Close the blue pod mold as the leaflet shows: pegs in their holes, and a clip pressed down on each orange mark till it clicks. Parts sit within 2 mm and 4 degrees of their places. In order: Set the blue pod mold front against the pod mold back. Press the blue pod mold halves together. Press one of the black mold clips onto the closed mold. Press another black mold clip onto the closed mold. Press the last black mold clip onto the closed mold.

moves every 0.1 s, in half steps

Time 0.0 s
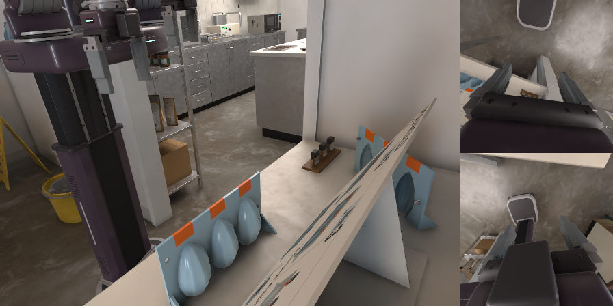C526 R446526395500600500459500409094e418408415 L465515468500600500541500591094e442401503

R498498502 L498498502
B502500496
B507499487
B514497475
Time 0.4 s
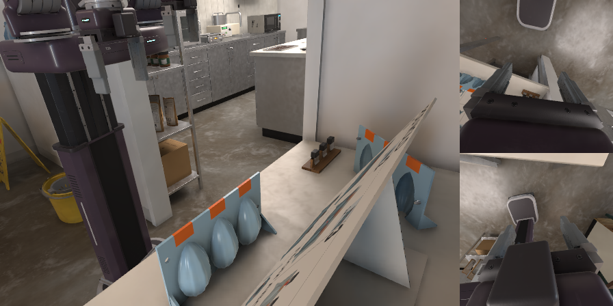C526 R444525393500600500457500410094e418408414 L465514466500600500543500590094e443401501

B521496462
B527495451
B532493442
B537492434
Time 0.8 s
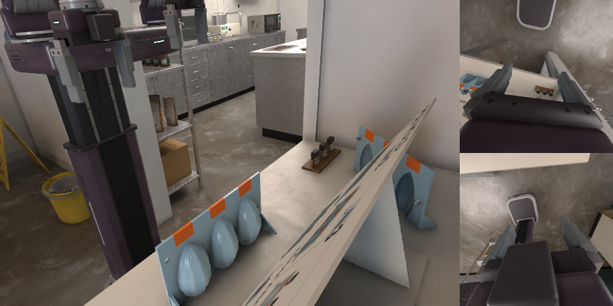C526 R440525379500600500443500418094e417408405 L472514447500600500557500582094e454401487

R500500498 L500500498 B540491428
B541490426
B541490424
B540491426
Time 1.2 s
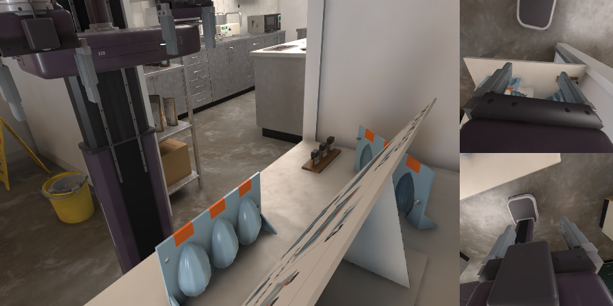C526 R431526361500600500428500430094e412408391 L476515422500600500572500569094e467401463

B539491430
B535492436
B531493443
B526495453
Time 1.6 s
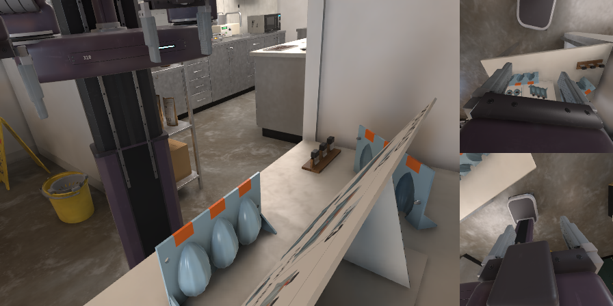C526 R416526345500600500415500448094e405408379 L474515395500600500585500552094e473401439

B520496465
B513497477
B506499489
hold
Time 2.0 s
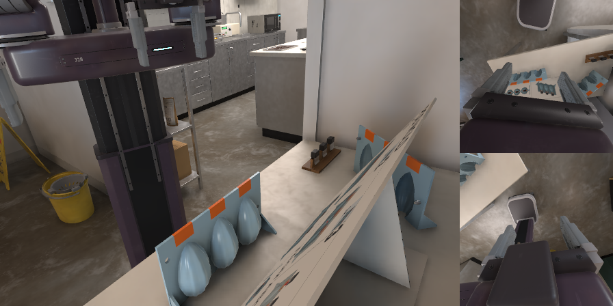C526 R412526341500600500412500453094e402408375 L472515387500600500588500547094e474401430

hold
hold
hold
hold
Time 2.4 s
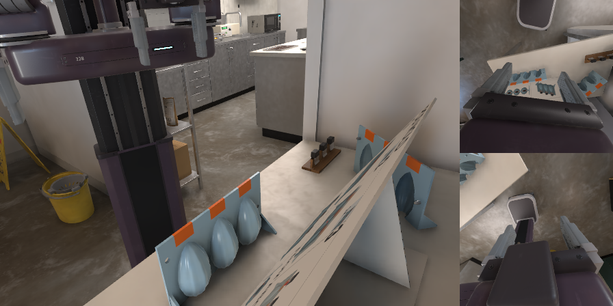C526 R412526342500600500412500453094e402408375 L472515388500600500588500547094e475401429

hold
hold
hold
L510504503
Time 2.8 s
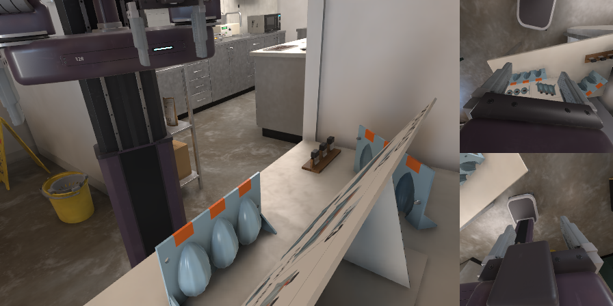C526 R412526342500600500412500453094e403408375 L472515388500600500588500547094e475401429

L526510501498502500500
L544518501498504500500
L561524501500506500500
L579532501500510498500
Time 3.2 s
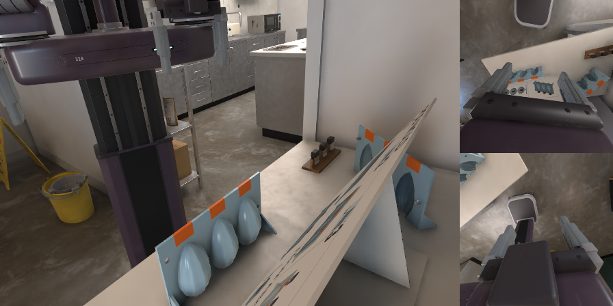C526 R412526342500600500412500453094e402408375 L481518388499600500589501545094e478403426

L595538503500510498500
L606544508500510498500
L612546507500512498500
L613548505500512498500
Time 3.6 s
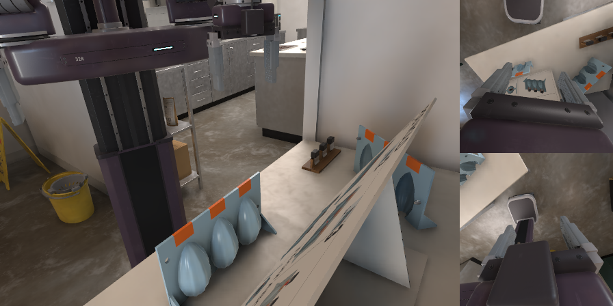C526 R412526342500600500412500453094e402408375 L506529388498600500593502536094e491409418

L611548501500512496500
L613550501500512496500
L615552503500510496500
L615548503500510496500
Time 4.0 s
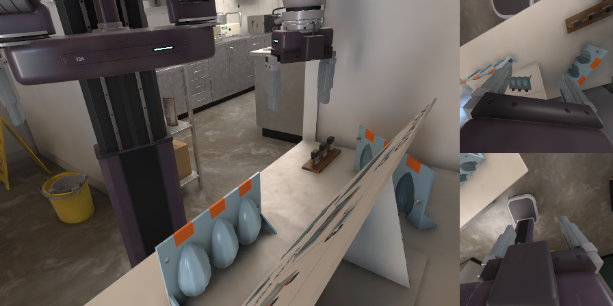C526 R412526342500600500412500453094e402408375 L528539387498600500596502529094e509420412

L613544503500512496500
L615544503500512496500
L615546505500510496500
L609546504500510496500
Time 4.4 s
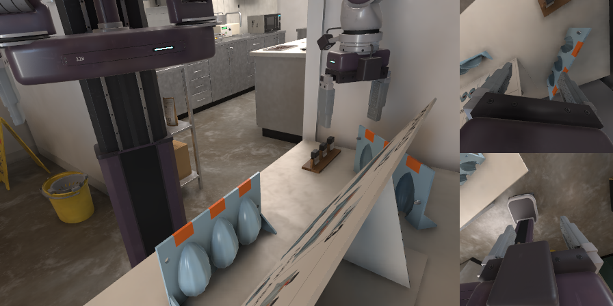C526 R412526342500600500412500453094e402408375 L556551388499600500598501520094e525433411

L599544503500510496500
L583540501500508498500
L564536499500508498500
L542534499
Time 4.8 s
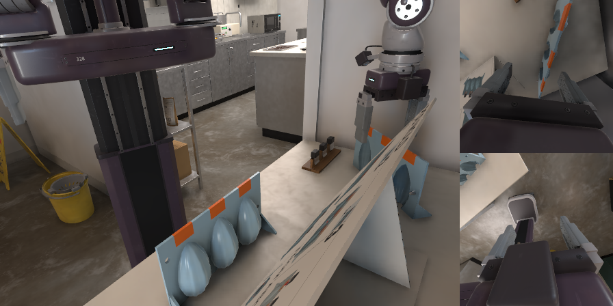C526 R412526342500600500412500453094e402408375 L572560387498600500599502514094e536447412

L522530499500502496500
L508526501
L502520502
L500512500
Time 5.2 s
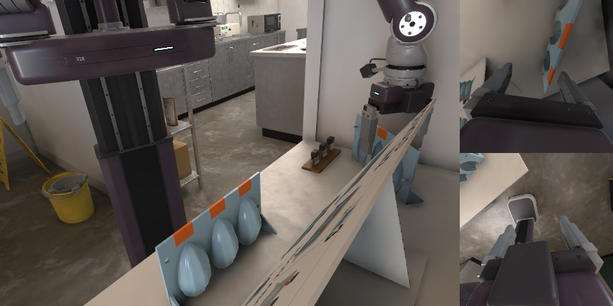C526 R412526342500600500412500453094e402408375 L575565387500600500599500513094e539453412

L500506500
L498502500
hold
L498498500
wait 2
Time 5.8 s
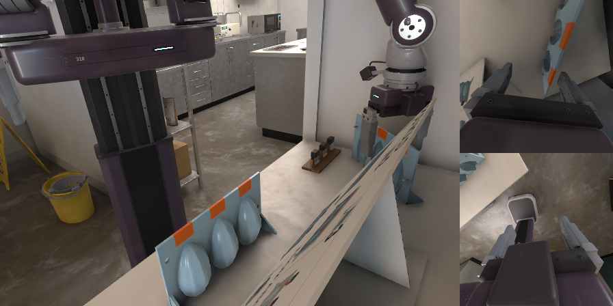C526 R412526342500600500412500453094e402408375 L575567387500600500599500513094e539454411

L499498506
L502498514
L505498524500502500500
L506498532
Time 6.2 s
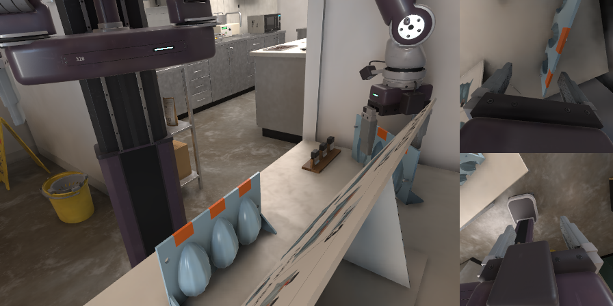C526 R412526342500600500412500453094e402408375 L576567390500600500599500513094e540454413

L508498535
L511496539
L509496539
L507498541500502500500
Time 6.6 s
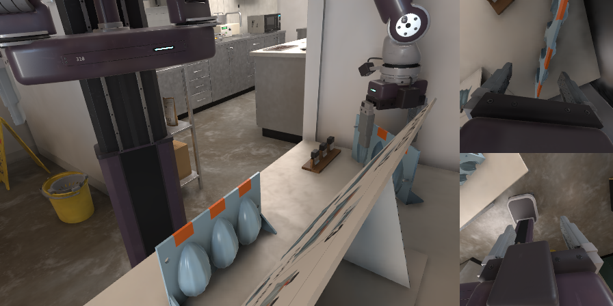C526 R412526342500600500412500453094e402408375 L578566398500600500599500512094e542453418

L507498540
L506500536
L503500528
L502498516
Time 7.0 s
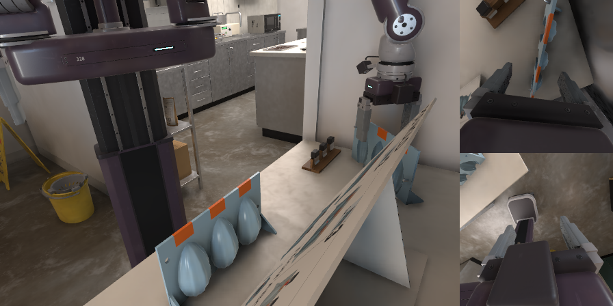C526 R412526342500600500412500453094e402408375 L580567405500600499599500512094e544452422

L501498508
L498498502
hold
hold
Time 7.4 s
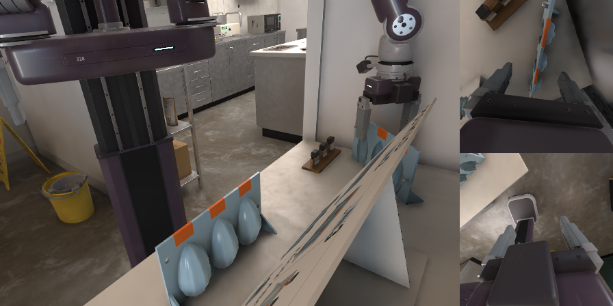C526 R412526342500600500412500453094e402408375 L580567406500600500599500511094e544452423

hold
hold
L496496502
hold
hold
L498496500
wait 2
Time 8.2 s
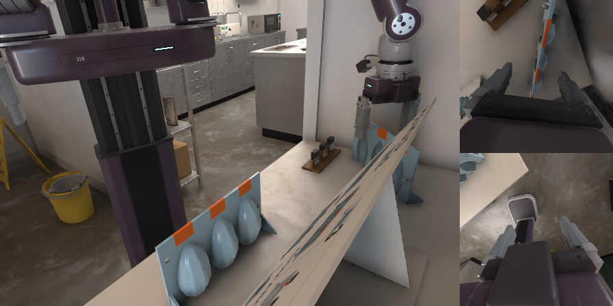C526 R412526342500600500412500453094e402408375 L580566406500600500599500512094e544452423

L498498502500500500460
L498498504500500498460
L498498502500500498460
L498496502500500500460
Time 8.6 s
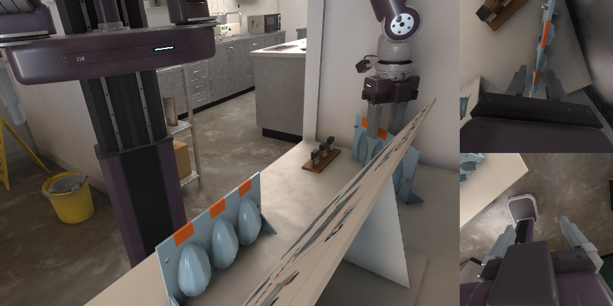C526 R412526342500600500412500453094e402408375 L580566406500600500599500512041e544451423

L498496502500500500460
L498498500
hold
hold
L498494502
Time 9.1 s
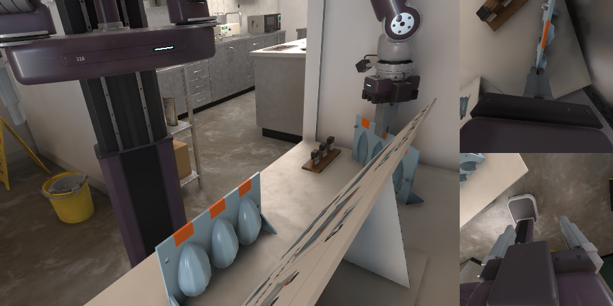C526 R412526342500600500412500453094e402408375 L580566406500600500599500512004e544451423

L496490502
L496482498500498500500
L491476495500496500500
L482470484500488500500
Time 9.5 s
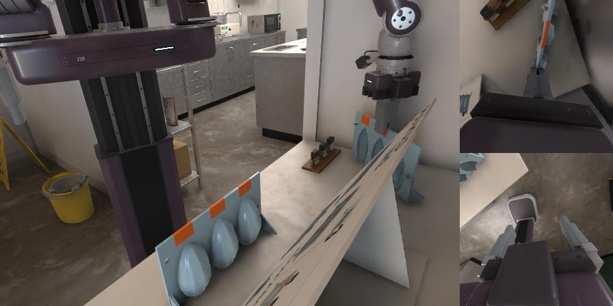C526 R412526342500600500412500453094e402408375 L580564406500600500599500513004e543449423

L470468469500476500500
L456476453500464500500
L445484438500454500500
L432492433500444500500
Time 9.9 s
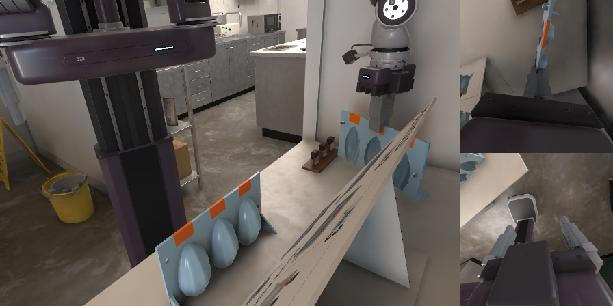C526 R412526342500600500412500453094e402408375 L571559396501600500592499538004e537444416

L420496437498440502500
L409496446498438502500
L401494459498438500500
L395494476498440500500
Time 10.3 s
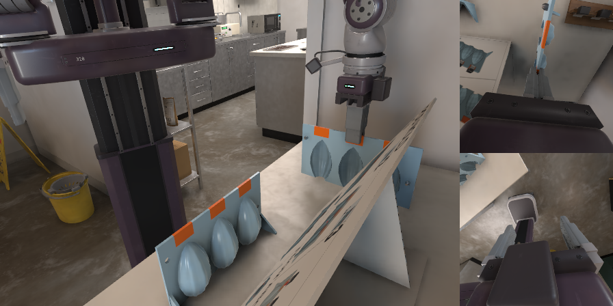C526 R412526342500600500412500453094e402408375 L552558384501600500565499576004e526440407

L392492488500440502500
L393496494500440502500
L393500494498440502500
L389502495498442502500
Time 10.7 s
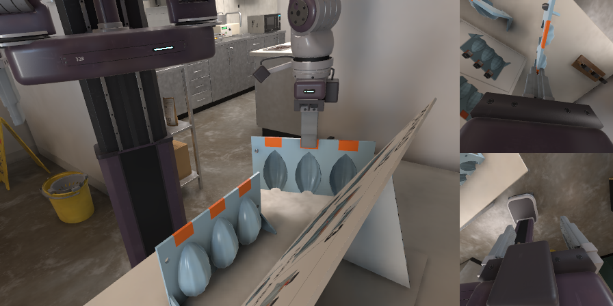C526 R412526342500600500412500453094e402408375 L532558382501600500530500595004e514435401

L386502493500442502500
L391502482500442502500
L396504472500440502500
Re500500502 L403506459500440502500e433508459
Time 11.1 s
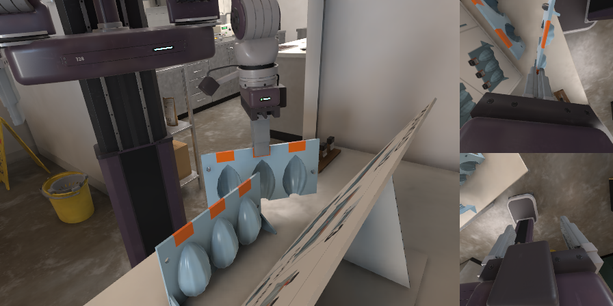C526 R412526342500600500412500453094e402408375 L508559378501600500485500599004e498434395

L409506446498440502500
L418510435498442502500
L426512430498446502500
L436510435498454500500
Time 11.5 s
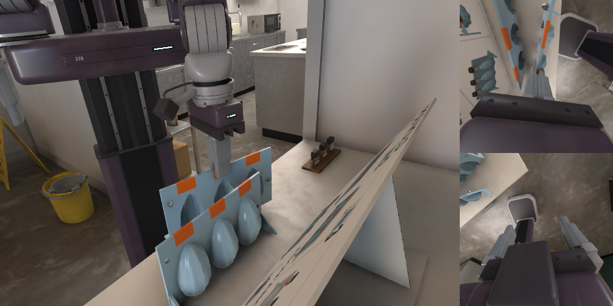C526 R412526342500600500412500453094e402408375 L487561363500600501439500580004e484438387

L448508450498462500500
L464506466498474500500
L479502478498484500500
L491500489
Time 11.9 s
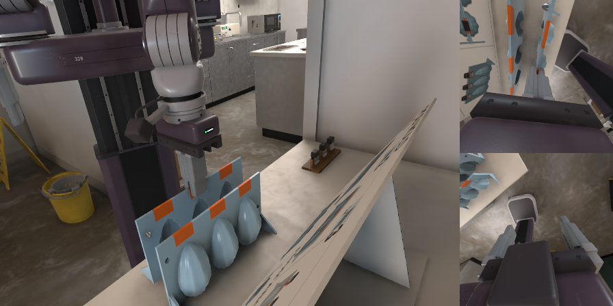C526 R412526342500600500412500453094e402408375 L479563355501600500424501565004e478442384

hold
hold
hold
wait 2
L502498504
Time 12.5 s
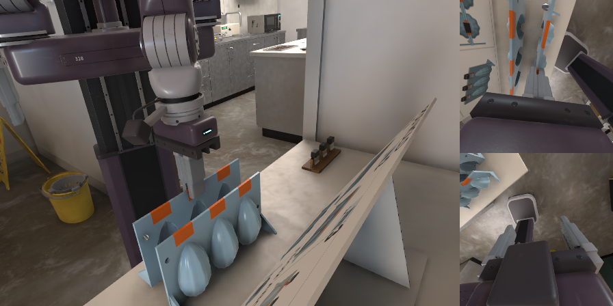C526 R412526342500600500412500453094e402408375 L479563354501600500424501565004e478442384

L504498504
L502498504
hold
hold
L502500498500498502500
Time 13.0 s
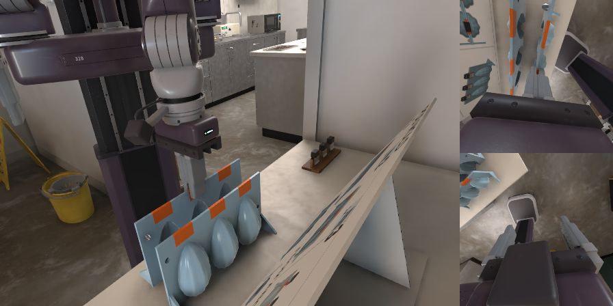C526 R412526342500600500412500453094e402408375 L479563354501600500424501565004e478442384

L505502493
L511506487
L512508483
L512508484
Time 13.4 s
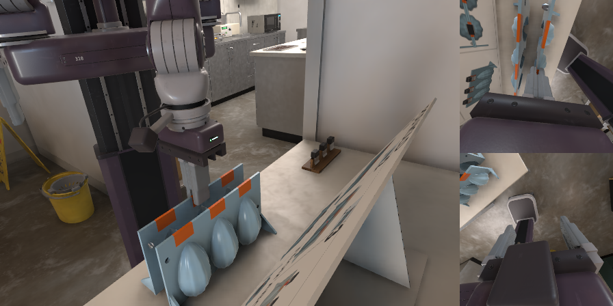C526 R412526342500600500412500453094e402408375 L480565352500600500423500564004e479445382

L511506491
L509502495
L506500497
hold
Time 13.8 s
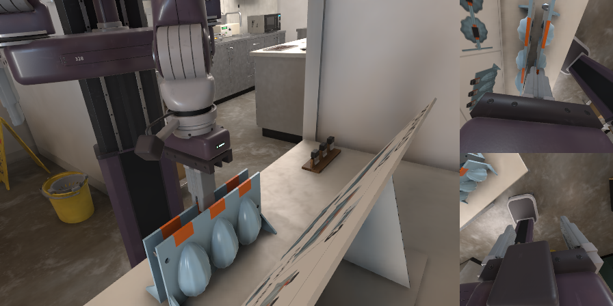C526 R412526342500600500412500453094e402408375 L483566349500600500423500564004e481447381

hold
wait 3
L500498504
hold
hold
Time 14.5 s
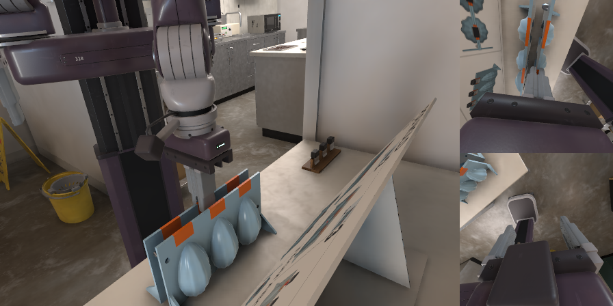C526 R412526342500600500412500453094e402408375 L483566349500600500423500564004e481447381

hold
L500500502500500500515
L500500502500500500506
hold
hold
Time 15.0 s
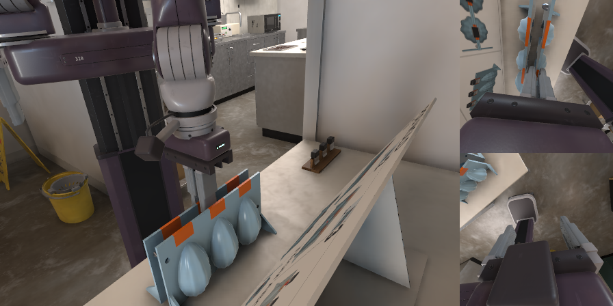C526 R412526342500600500412500453094e402408375 L483566349500600500423500564009e481447381

hold
hold
L500492504
L502484502
L502476502
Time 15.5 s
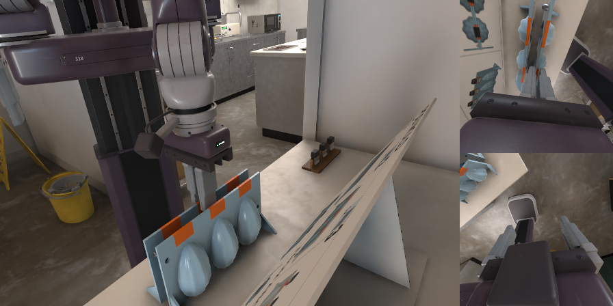C526 R412526342500600500412500453094e402408375 L483565349500600500423500564009e481446382

L500472502
L502472502500500500537
L508478499
L514490496
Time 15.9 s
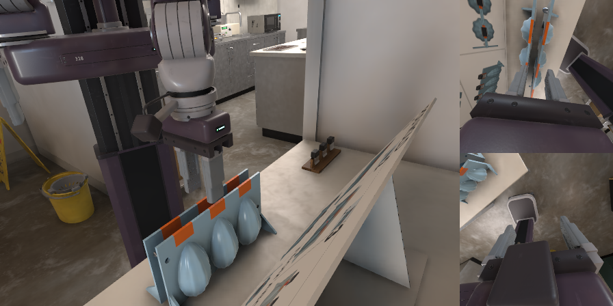C526 R412526342500600500412500453094e402408375 L484560349500600500423500564046e481442384

L515502494
L512516497
L506526499
L502530502
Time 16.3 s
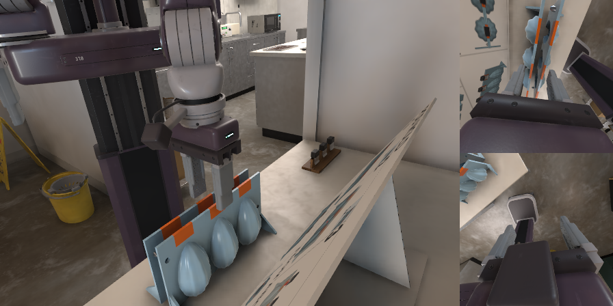C526 R412526342500600500412500453094e402408375 L486563347500600500423500564046e483445382

L500530502
L498522504
hold
L500500502
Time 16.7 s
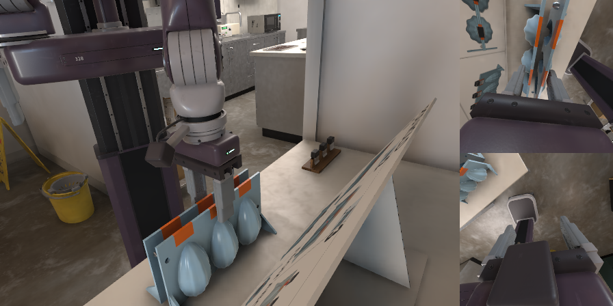C526 R412526342500600500412500453094e402408375 L486568348500600500423500564046e483449381

hold
L500498502500500500481
hold
hold
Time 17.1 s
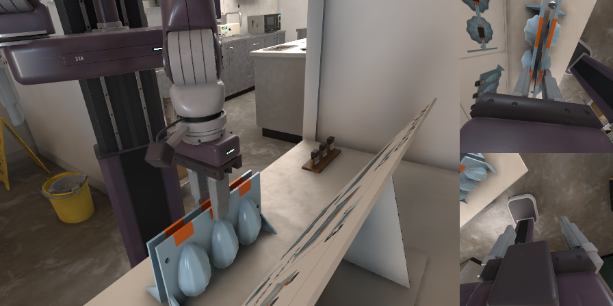C526 R412526342500600500412500453094e402408375 L486568347500600500423500564027e483449381

hold
L500498504498500500490
hold
L500498502500500500500
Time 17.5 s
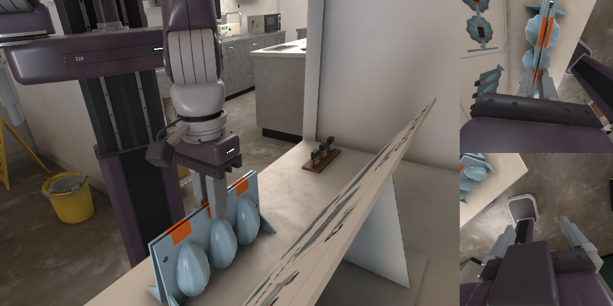C526 R412526342500600500412500453094e402408375 L486568348500600500423500564017e483449381

hold
L500498502500500500491
hold
hold
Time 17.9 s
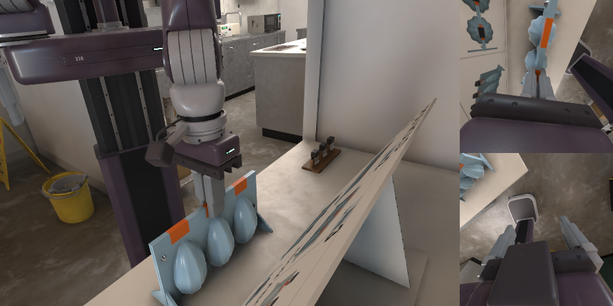C526 R412526342500600500412500453094e402408375 L486568347500600500423500564008e483449381

hold
L500500504500500500492
hold
L498502504
hold
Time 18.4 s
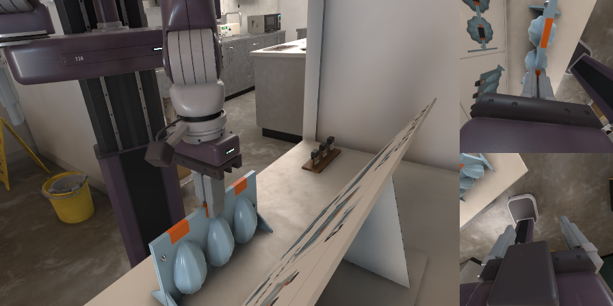C526 R412526342500600500412500453094e402408375 L486568347500600500423500564008e483449381

L498502504500500500521
L500500504
L500496502
hold
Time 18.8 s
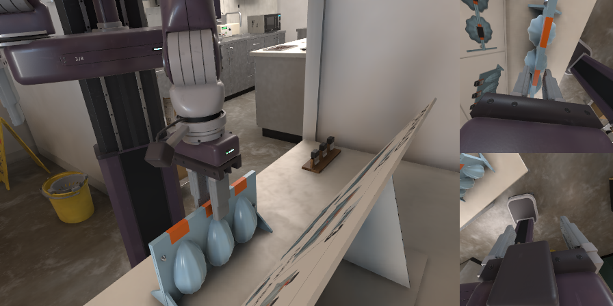C526 R412526342500600500412500453094e402408375 L486568348500600500423500564029e483449381

hold
L500498504
hold
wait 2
L500494502
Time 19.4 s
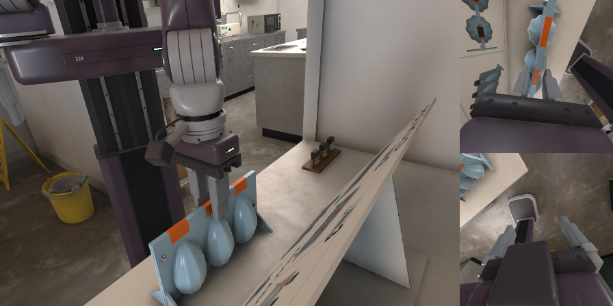C526 R412526342500600500412500453094e402408375 L486568348500600500423500564029e483449381

L500486502
L500478504
L501474508500500500505
L510472517
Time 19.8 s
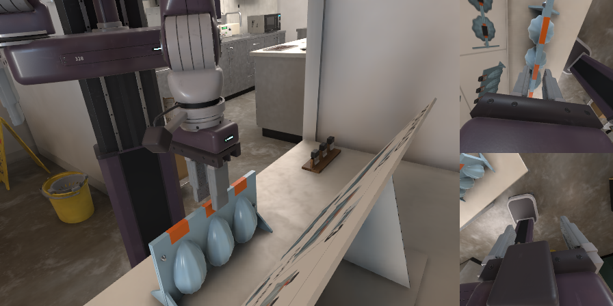C526 R412526342500600500412500453094e402408375 L486563349500600500423500564034e483445382

L521474528500500500508
L535482544
L547492559500500500507
L559508574
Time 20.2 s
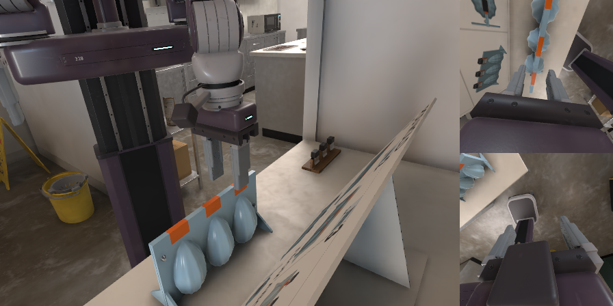C526 R412526342500600500412500453094e402408375 L493560357500600499423500564044e488439386

L568520583502500500507
L571524589
L571522593500500500508
L573522594
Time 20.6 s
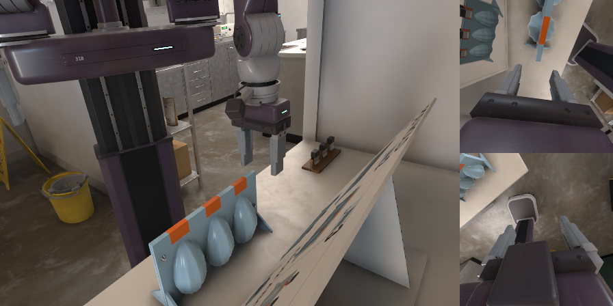C526 R412526342500600500412500453094e402408375 L510565378499600499423500564059e502440392

L575524594500500498507
L575524594
L573524592502500500508
L573524592
